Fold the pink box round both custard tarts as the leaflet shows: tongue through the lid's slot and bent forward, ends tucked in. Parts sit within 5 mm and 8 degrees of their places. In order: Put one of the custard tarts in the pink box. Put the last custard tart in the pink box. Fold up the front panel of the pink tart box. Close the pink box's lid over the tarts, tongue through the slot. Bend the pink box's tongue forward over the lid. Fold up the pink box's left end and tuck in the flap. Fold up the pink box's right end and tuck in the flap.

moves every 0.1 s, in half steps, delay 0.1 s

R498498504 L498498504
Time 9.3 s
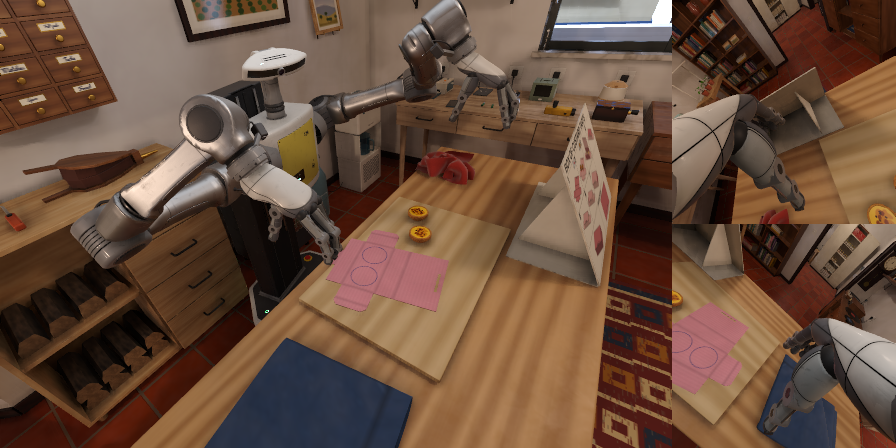C537 R476589355500600500589500455104t509490633i525612635m507613635r489613631e380589370 L579574436500600500411500545104t509510633i525388635m507387635r489387631e562572523

B498496500
B494487501
R496498500 B489474501
L492496497 B484461501
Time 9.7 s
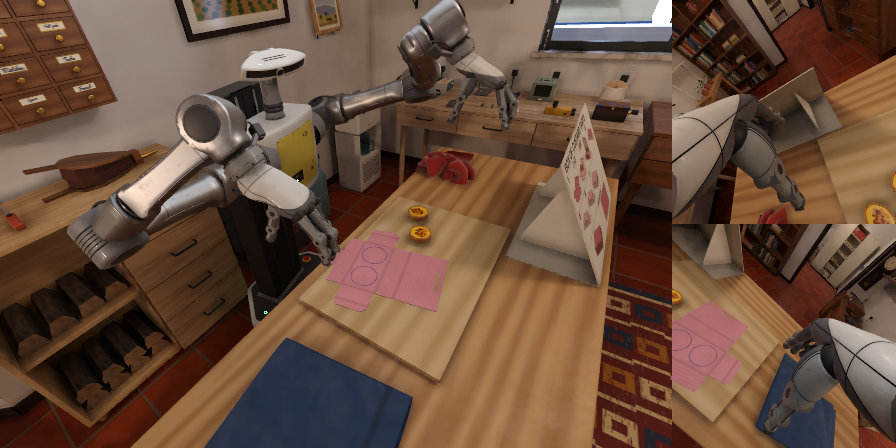C537 R474589353500600500589500455104t509490633i525612635m507613635r489613631e379589369 L577574435499600500411499545104t509510633i525388635m507387635r489387631e560572522

B480451502
B476444503
B475442502
B476443502
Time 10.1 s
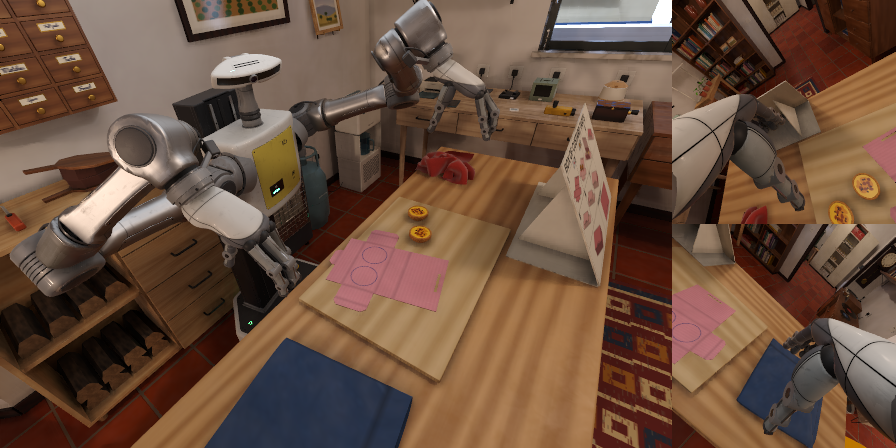C537 R457590338500600500590500456104t509490633i525612635m507613635r489613631e364590355 L560574420500600500410500545104t509510633i525388635m507387635r489387631e545571509

B478448502
B481455502
B485466501
B491479501
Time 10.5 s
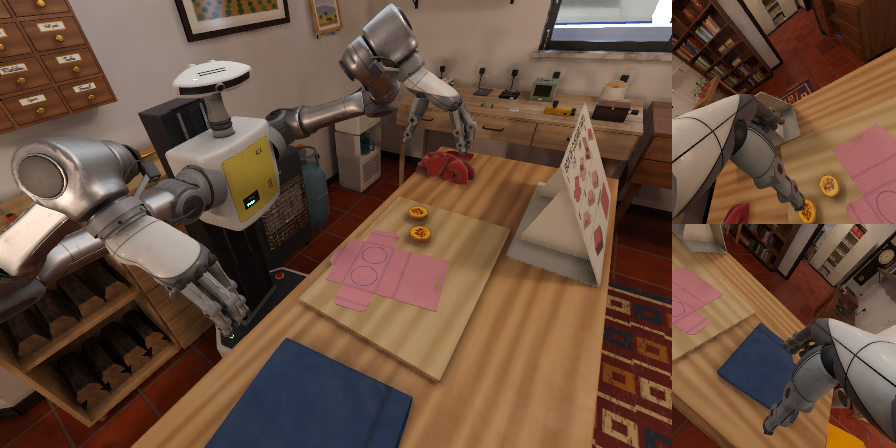C537 R441590323500600500590500456104t509490633i525612635m507613635r489613631e347589340 L543574407500600500410500544104t509510633i525388635m507387635r489387631e527572495

hold
B500498500
B500499500
B499498500
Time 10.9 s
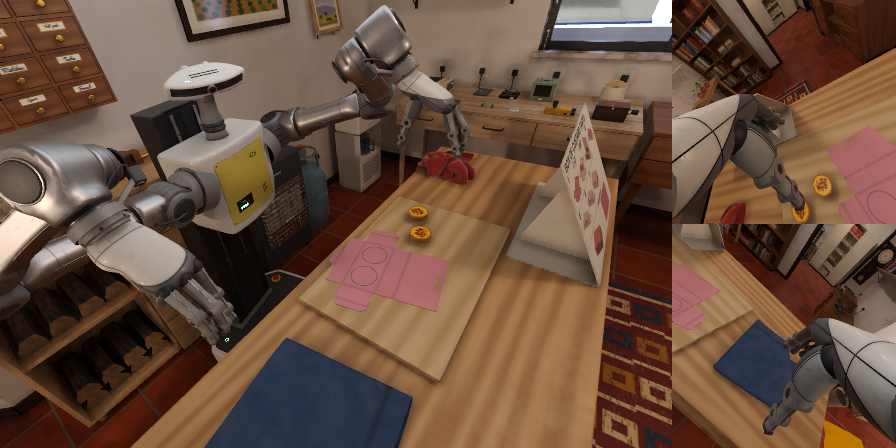C537 R439589322500600500590500456104t509490633i525612635m507613635r489613631e343588336 L541574405500600500410500544104t509510633i525388635m507387635r489387631e522572492

B498497500
B498496500
B498495500
B498494500
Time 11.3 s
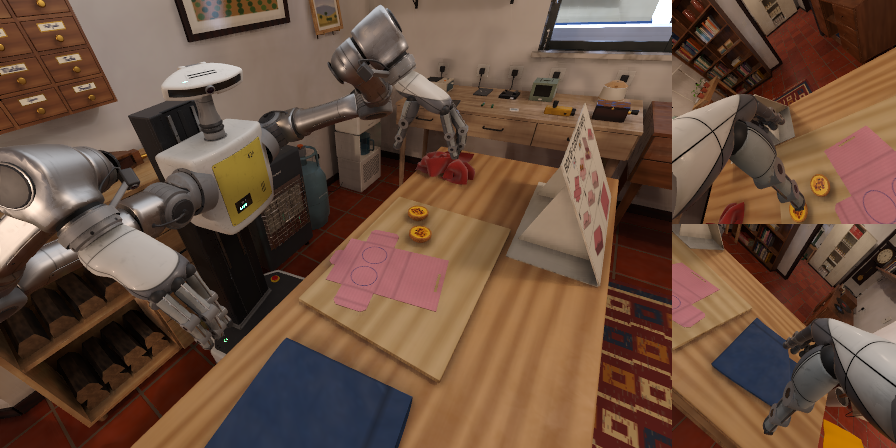C537 R437590320500600500590500456104t509490633i525612635m507613635r489613631e341589335 L539574403500600500410500544104t509510633i525388635m507387635r489387631e521572490

B498494500
B497493501
B496492501
B496491500
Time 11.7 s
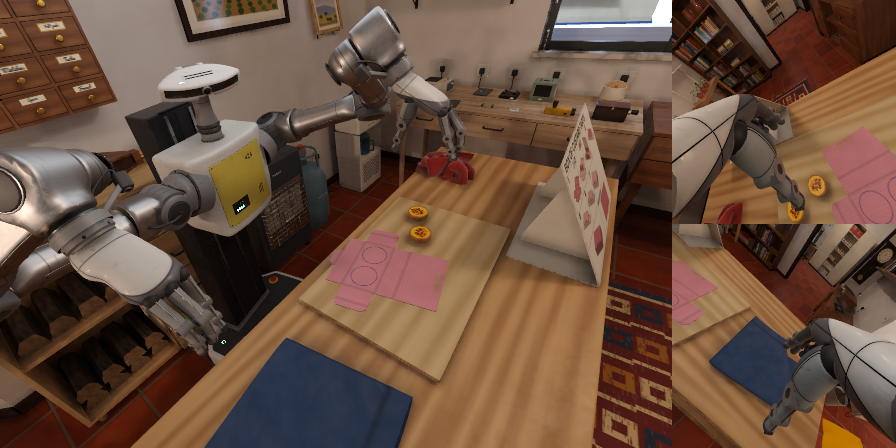C537 R435590318500600500590500456104t509490633i525612635m507613635r489613631e340589333 L537574402500600500410500544104t509510633i525388635m507387635r489387631e519572488

B496491500
B496491500
B496491501
B496490500
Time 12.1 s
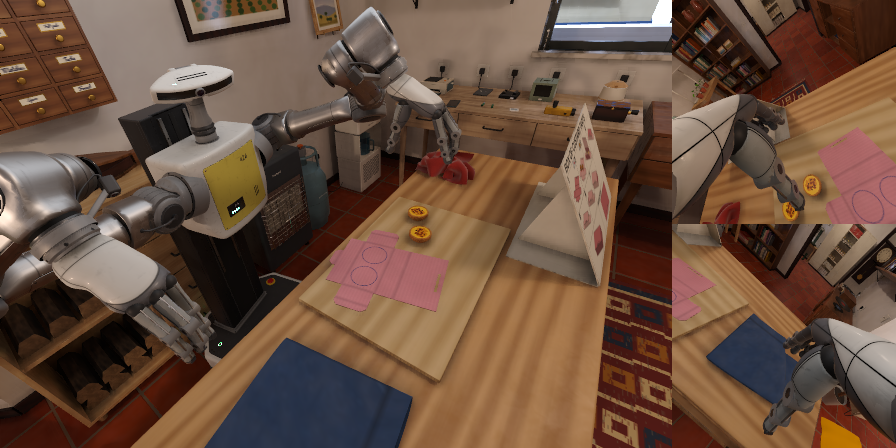C537 R432590316500600500590500456104t509490633i525612635m507613635r489613631e336589330 L534574399500600500410500544104t509510633i525388635m507387635r489387631e516572486

B496490500
B496490500
B496489501
B495489501
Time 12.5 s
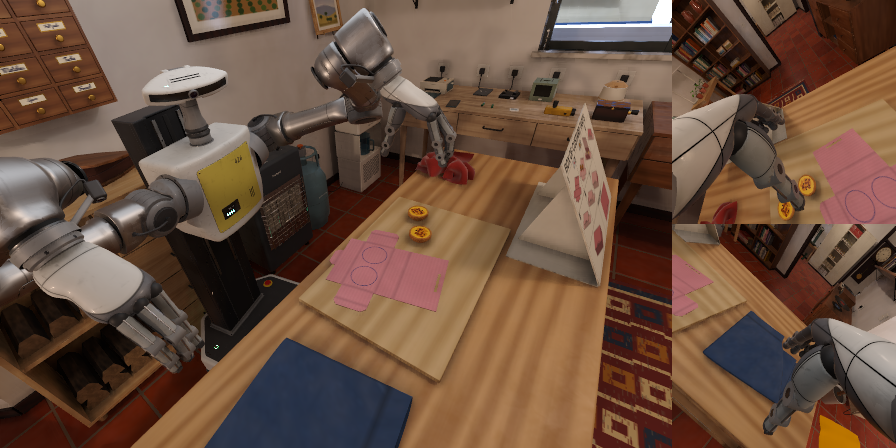C537 R429590313500600500590500457104t509490633i525612635m507613635r489613631e333589327 L531574396500600500410500544104t509510633i525388635m507387635r489387631e513572483

B495490501
B496490500
B496490500
B496490500
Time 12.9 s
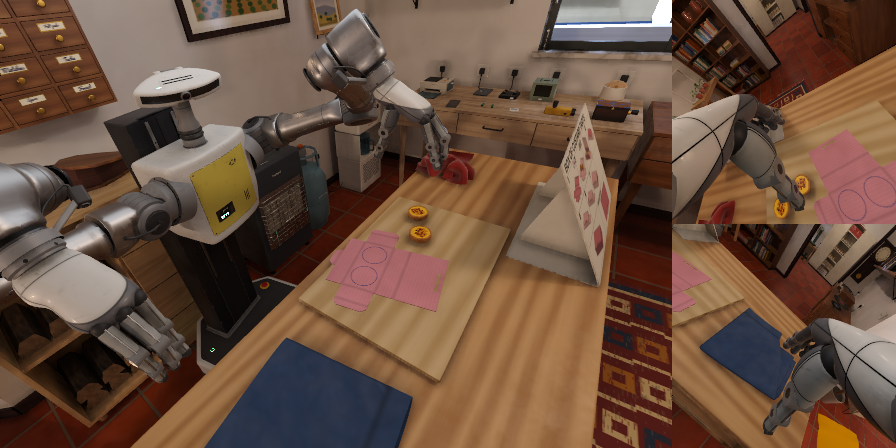C537 R426589310500600500590500457104t509490633i525612635m507613635r489613631e330589324 L528574394500600500410500544104t509510633i525388635m507387635r489387631e509572480

B496491500
B496492500
B497492501
B497492501
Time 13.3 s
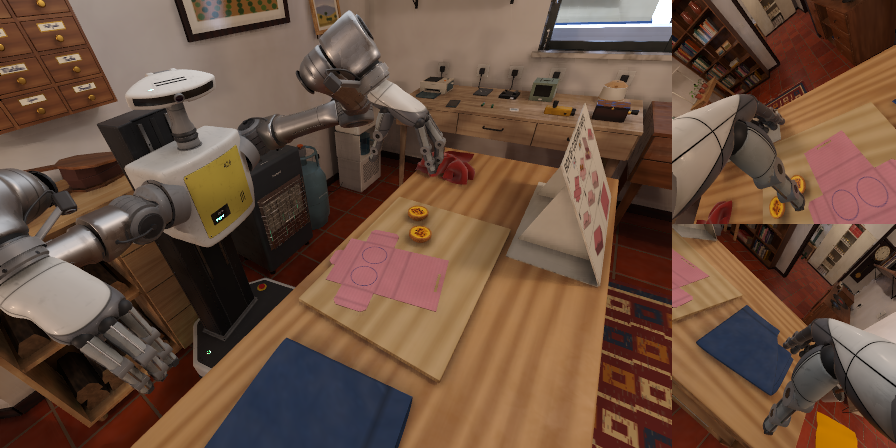C537 R422590307500600500590500457104t509490633i525612635m507613635r489613631e327589321 L524574391500600500410500544104t509510633i525388635m507387635r489387631e506572478

B497493500
B497494500
B498495500
B498496500
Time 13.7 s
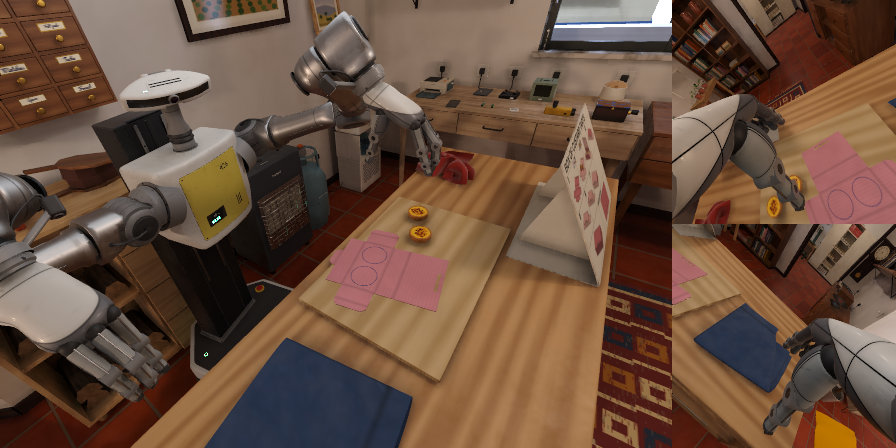C537 R420590305500600500590500457104t509490633i525612635m507613635r489613631e325589319 L522574389500600500410500543104t509510633i525388635m507387635r489387631e503572476

B498496500
hold
B500498500
hold
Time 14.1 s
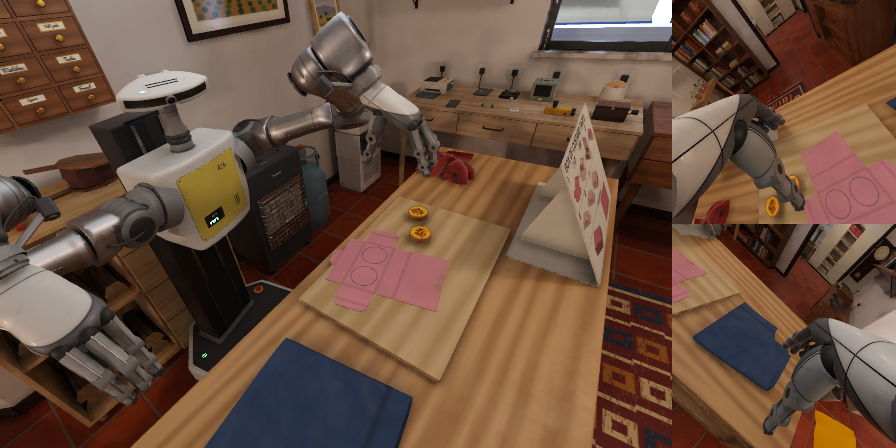C537 R419590304500600500590500457104t509490633i525612635m507613635r489613631e323589318 L521574388500600500410500543104t509510633i525388635m507387635r489387631e502572475

hold
hold
hold
hold
hold
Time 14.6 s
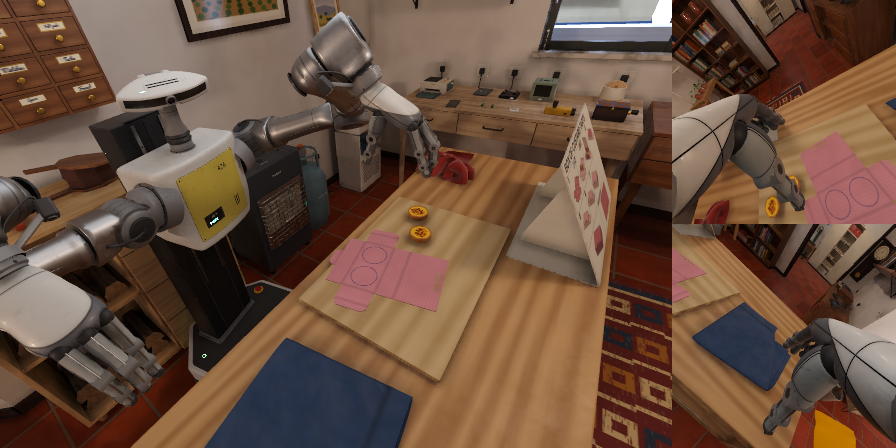C537 R419589304500600500590500457104t509490633i525612635m507613635r489613631e323589318 L521574388500600500410500543104t509510633i525388635m507387635r489387631e502572474

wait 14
R498490504e500490500 L498490504e498494496
R498480504e500478500 L498480504e498482496
R498466504e500466500 L498466504e498470496
R500456504e502456500 L500456504e498460496
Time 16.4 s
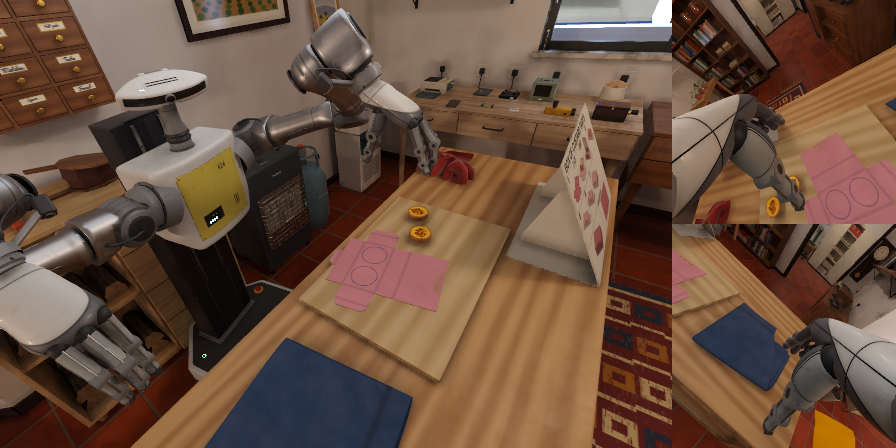C537 R419588304500600500590500457104t509490633i525612635m507613635r489613631e323587318 L521572388500600500410500543104t509510633i525388635m507387635r489387631e502570474

R500446502e504448500 L500446504e496452494
R500444502e502446500 L498446504e496450494
R498446504e502448500 L498448502e496452496
R498452504e500452500 L500452502e498456496
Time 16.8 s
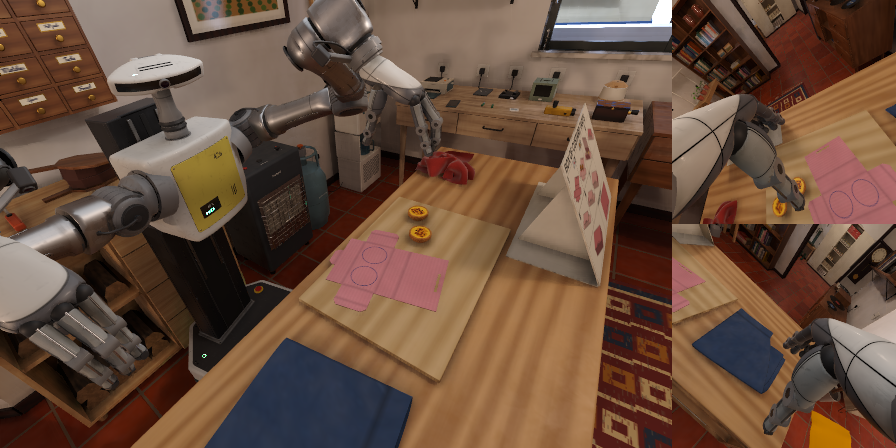C537 R419578304500600500590500457104t509490633i525612635m507613635r489613631e324578318 L521562388500600500410500543104t509510633i525388635m507387635r489387631e502560474

R498454504e500452500 L500456504e500458496
R500454504e500452500 L498456504e500458498
R500454504e500452500 L498454504e498456498
R498454504e500454500 L498454504e498456496
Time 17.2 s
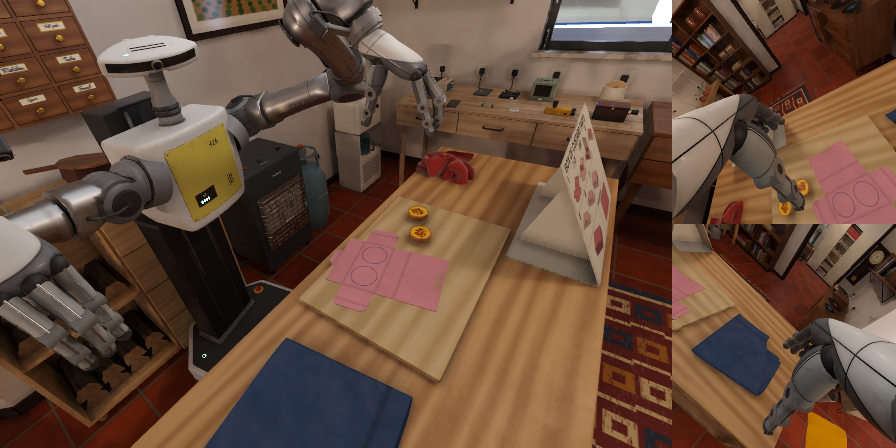C537 R419568304500600500590500457104t509490633i525612635m507613635r489613631e324568318 L521552388500600500410500543104t509510633i525388635m507387635r489387631e502551474

R498452504e500452500 L500452504e498456496
R498452504e500452500 L500452504e498456496
R500454504e502452500 L498454504e498456496
R500454504e502454500 L498456504e498458496
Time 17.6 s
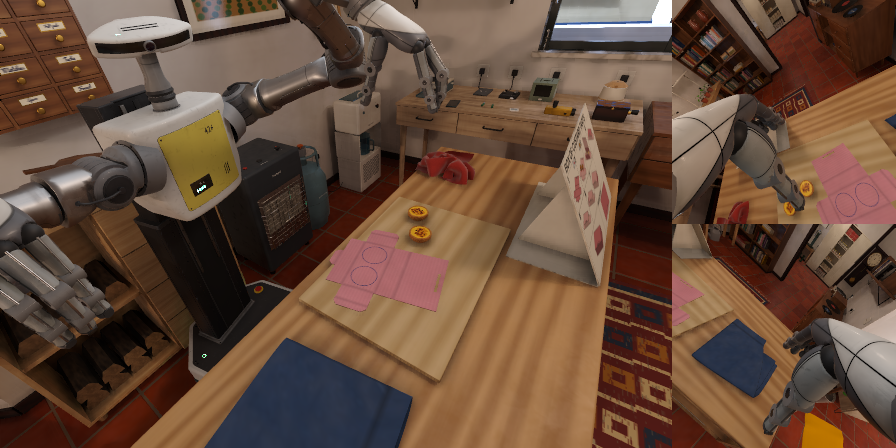C537 R419559304500600500590500457104t509490633i525612635m507613635r489613631e324559318 L521543388500600500410500543104t509510633i525388635m507387635r489387631e502541474

R500456502e500456500 L498458504e498460496
R498460502e500458500 L500460504e500462496
R498460504e498458500 L500462504e500462498
R498468504e498464500 L498468504e502466498
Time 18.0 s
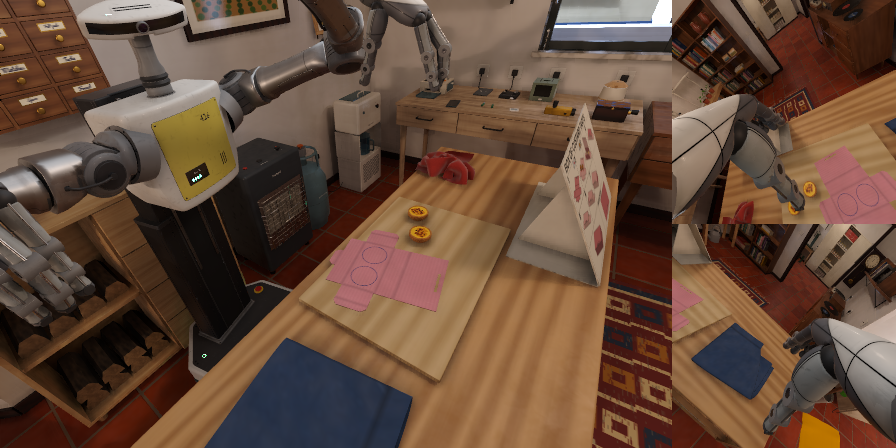C537 R419550304500600500590500457104t509490633i525612635m507613635r489613631e324550318 L521534388500600500410500543104t509510633i525388635m507387635r489387631e502533474

R498480504e498476500 L498480504e502478498
Re500490500
hold
hold
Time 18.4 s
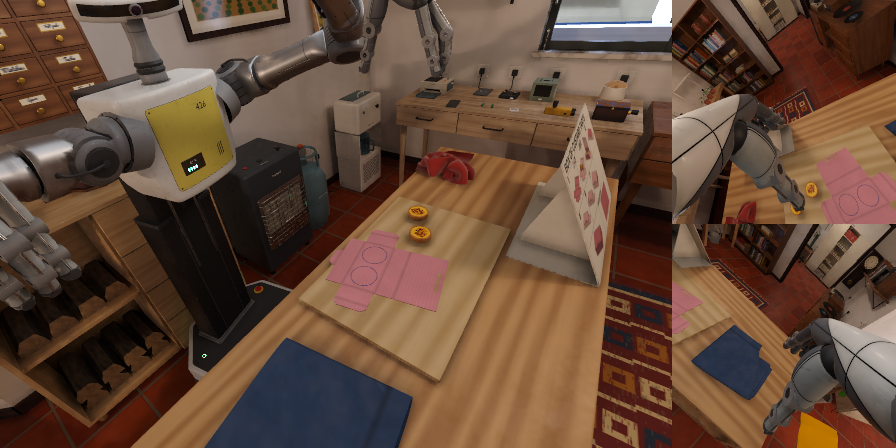C537 R419546304500600500590500457104t509490633i525612635m507613635r489613631e323546318 L521530388500600500410500543104t509510633i525388635m507387635r489387631e502528474

hold
hold
hold
Lr500505501
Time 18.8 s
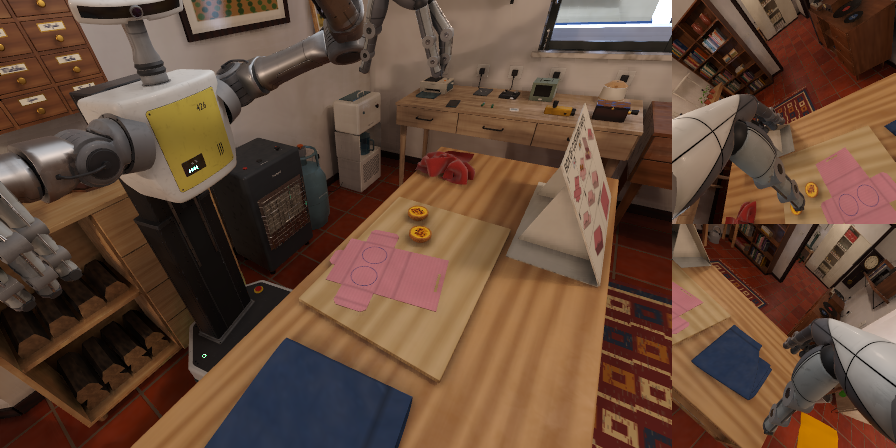C537 R419546304500600500590500457104t509490633i525612635m507613635r489613631e323546318 L521530388500600500410500543104t509510633i525388635m507387635r489387631e502528474

Lr499529498
Li501500500r499563474
Lr500560447
Lr506532450
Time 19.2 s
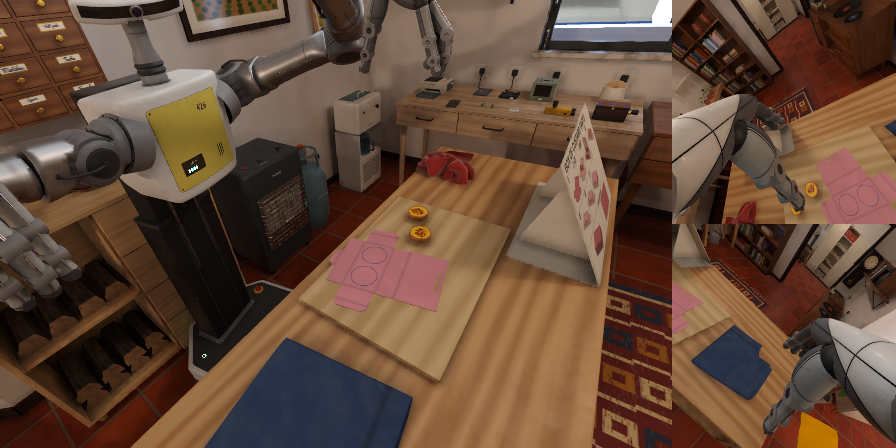C537 R419546304500600500590500457104t509490633i525612635m507613635r489613631e323546318 L521530388500600500410500543104t509510633i525388635m507387635r487409631e502528474

Lr502507472
Lr500501491
Lr500499495
Rt500501500i500502499 Lr499499496
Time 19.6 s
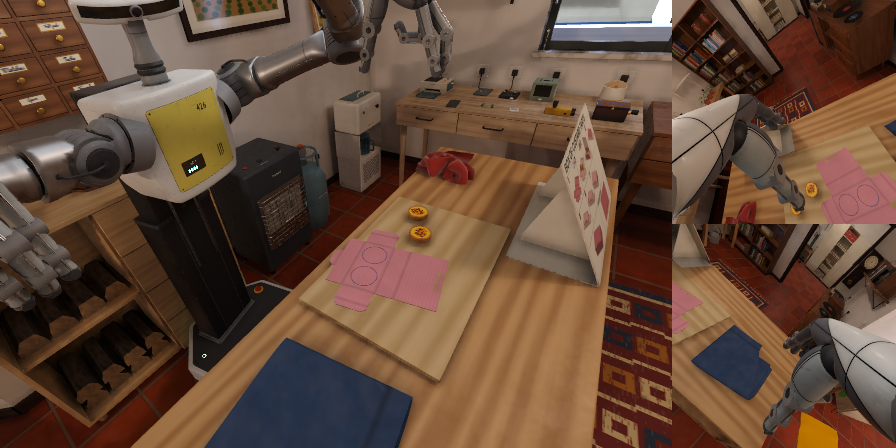C537 R419546304500600500590500457104t509490633i525612635m507613635r489613631e323546318 L521530388500600500410500543104t509510633i526388635m507387635r490458575e502528474

Rt502515504i501507497m500507499r500502499
Rt509554503i502524488m499522496r498512496 Lr500500499
Rt515587487i503536476m499540485r496528487
Rt517589469i503532475m498536483r494533482
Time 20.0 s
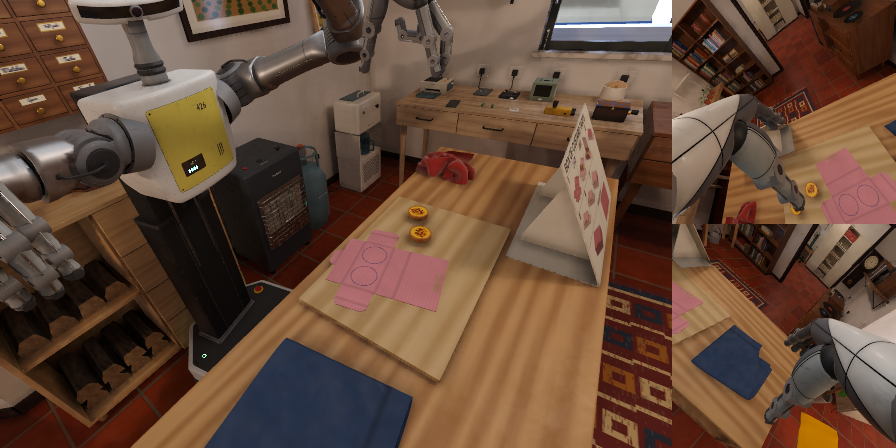C537 R419546304500600500590500457096t512510638i526623630m506623634r488617630e323546318 L521530388500600500410500543104t509510633i526388635m507387635r489457571e502528474

Rt513562465i502518483m499522486r495522486
Ri501507492m499513488r497511491
Rt502508492i500501498r499506494
Ri501495506m500485511r500498502
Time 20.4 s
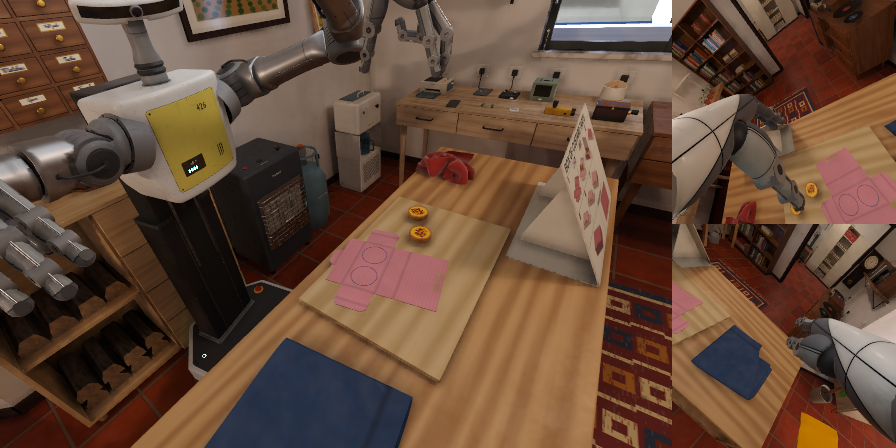C537 R419546304500600500590500457040t530601605i529655606m505661615r482650612e323546318 L521530388500600500410500543104t509510633i526388635m507387635r489457571e502528474

Rt499496500i502484514m500425524r502455521
Rt498488500i502473520m501387488r506402504
Rt498486500i502479514m501410445r507400453
Rt498489499i501488507m501460442r505442436
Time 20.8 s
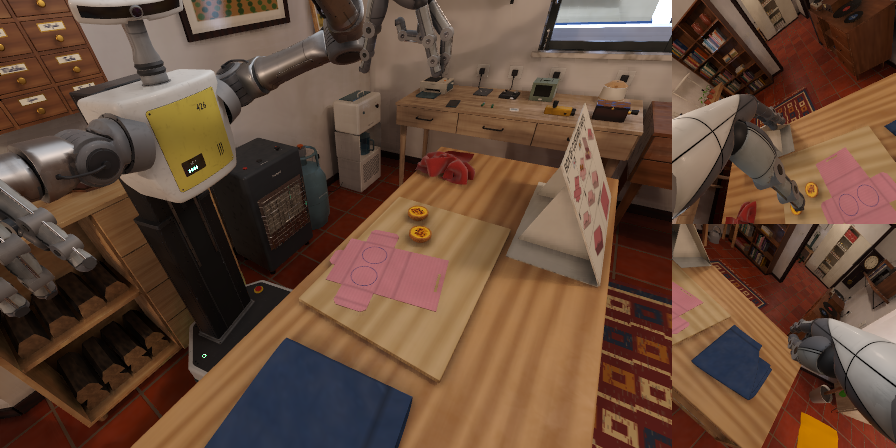C537 R419546304500600500590500457000t529599602i531637622m505583632r485597631e323546318 L521530388500600500410500543104t509510633i526388635m507387635r489457571e502528474

Rt499493500i500490504
Rt500497499m500499492r500500488
Rt500498500r500501494
R496498500500494500500t500498501r500502496 L502504506t501495501i500503501m500503500
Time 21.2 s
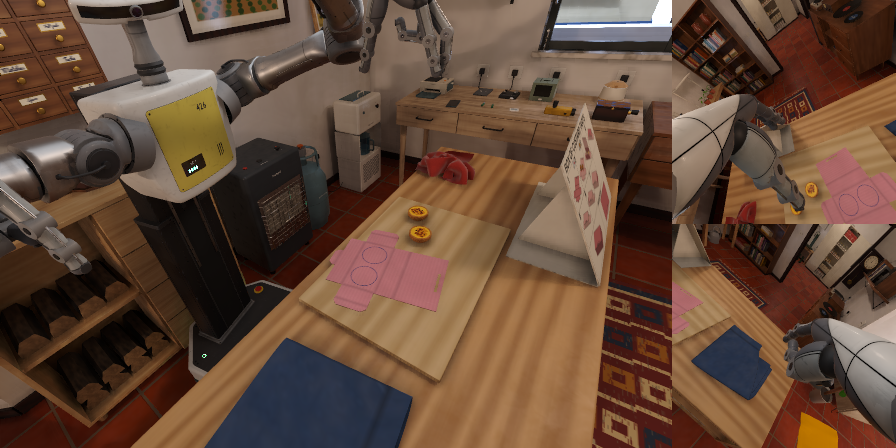C537 R419546304500600500590500457000t528587601i531620630m506543576r489539567e323546318 L521530388500600500410500543104t509510633i526388635m507387635r489457571e502528474

R491498487500482500500m500500497r500501497 L507520512t501492501i500507501m500506500e509502519
R493506480500472500500 L513542521t502490500i500510500m500509500e517500541
R509524485500466500500 L518564529t502491500i500510499m500510500e522508558
R528540500500466500500m501500497 L522582533t500497500i500502499m500505500e526532556
